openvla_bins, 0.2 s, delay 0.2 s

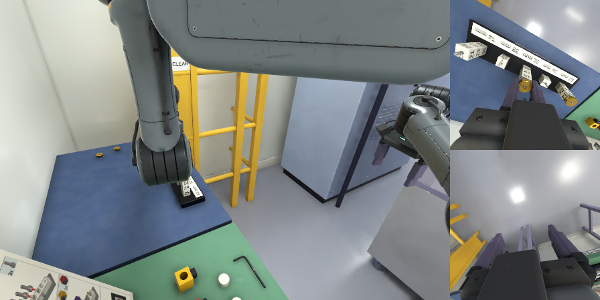R 487 61 632, -3 87 50, 27 49 -83, 94. L -197 4 815, -3 87 50, 70 38 -61, 26. Base. Camera 538, 3 -87 -50

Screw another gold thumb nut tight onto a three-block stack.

128 128 128 128 128 128 255 128 128 128 125 201 170 0 128 128 128
